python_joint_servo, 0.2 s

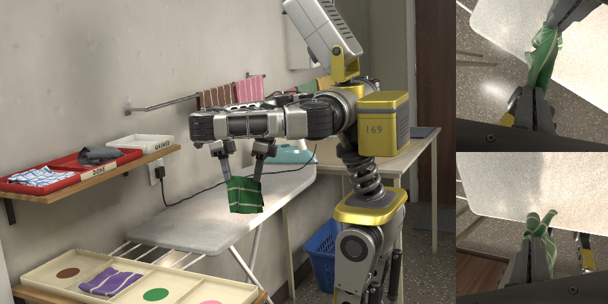R joints 84 -8 -83 61 99 -89 -130, 407 139 1032, -26 18 -95, 29 -92 -26, 2. L joints 92 30 -95 134 80 -101 121, 311 115 1031, 19 21 -96, 33 -93 -14, 2. Torso joints 490. Base. Camera -519 1482 1513, 55 -80 -24, -84 -54 -10
right.servo_j([1.461, -0.144, -1.451, 1.072, 1.728, -1.558, -2.261])
right.gripper.move(0.002)
left.servo_j([1.603, 0.532, -1.653, 2.332, 1.402, -1.755, 2.112])
left.gripper.move(0.002)
torso.move(0.490)
base.move(0.000, 0.000, 0.000)

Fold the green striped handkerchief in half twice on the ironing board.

right.servo_j([1.433, -0.133, -1.450, 1.091, 1.718, -1.527, -2.264])
right.gripper.move(0.000)
left.servo_j([1.586, 0.535, -1.676, 2.334, 1.374, -1.752, 2.113])
left.gripper.move(0.000)
